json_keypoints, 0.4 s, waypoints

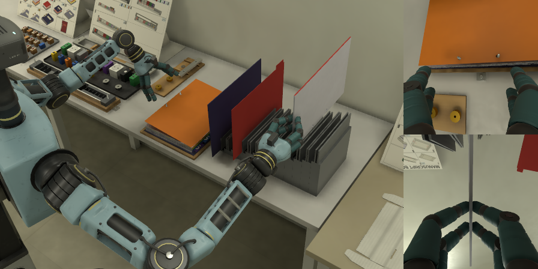R 665 -364 291, 96 24 10, -24 97 0, 0, tips 19 -6 129, 19 7 130, -19 6 131, -19 -7 131. L 635 259 96, 32 -44 -84, -94 -23 -24, 112, tips 19 66 131, 19 -66 131, -19 -66 131, -19 66 131. Base. Camera -123 -1065 1211, 42 61 -67, 79 -62 -7
{"right": {"points": [549.1, -393.5, 278.7, 667.3, -374.1, 291.0, 662.5, -354.7, 291.1], "thumb": [18.6, -6.5, 129.4], "index": [18.6, 6.6, 130.3], "middle": [-18.6, 6.2, 130.8], "ring": [-18.6, -7.0, 130.5]}, "left": {"points": [595.7, 311.7, 196.2, 572.5, 243.4, 79.9, 696.6, 274.1, 111.7], "thumb": [18.6, 66.1, 131.0], "index": [18.6, -66.1, 131.1], "middle": [-18.6, -66.0, 131.1], "ring": [-18.6, 66.1, 131.0]}, "base": [0.0, 0.0, 0.000]}

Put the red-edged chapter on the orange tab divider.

{"right": {"points": [554.0, -377.7, 356.8, 663.8, -361.4, 403.6, 658.6, -341.7, 404.4], "thumb": [18.5, 17.3, 113.9], "index": [18.6, -29.2, 102.3], "middle": [-18.6, -29.9, 101.4], "ring": [-18.6, 29.2, 102.0]}, "left": {"points": [595.8, 311.6, 196.0, 572.6, 243.2, 79.8, 696.7, 273.9, 111.5], "middle": [-18.6, -66.1, 131.0]}, "base": [0.0, 0.1, 0.000]}
